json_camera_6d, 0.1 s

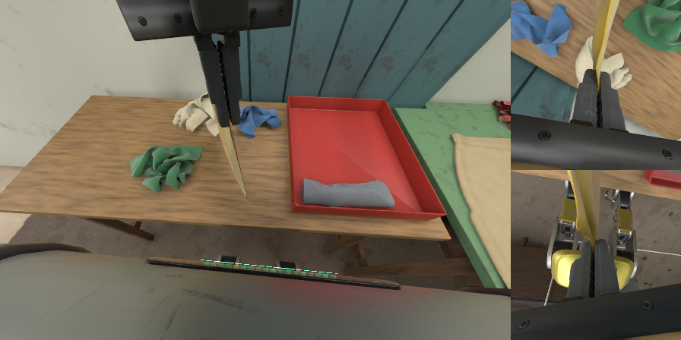R -31 -64 189, 2 66 75, 95 -26 20, 2. L -115 -272 319, -1 48 88, -95 28 -16, 2. Base. Head 5 58. Camera 1268, 0 -53 -85
{"right": {"position": [-0.031, -0.064, 0.189], "rotation": [-0.323, -0.705, 0.632, 0.946, -0.257, 0.198], "gripper": 0.002}, "left": {"position": [-0.115, -0.272, 0.319], "rotation": [0.321, 0.831, -0.454, -0.947, 0.277, -0.163], "gripper": 0.002}, "base": [0.000, 0.000, 0.000], "head": [0.088, 1.011]}

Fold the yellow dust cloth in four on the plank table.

{"right": {"position": [-0.059, -0.059, 0.190], "rotation": [-0.197, -0.724, 0.661, 0.980, -0.151, 0.127], "gripper": 0.004}, "left": {"position": [-0.109, -0.275, 0.325], "rotation": [0.196, 0.864, -0.464, -0.981, 0.171, -0.095], "gripper": 0.000}, "base": [0.000, 0.000, 0.000], "head": [0.088, 1.011]}
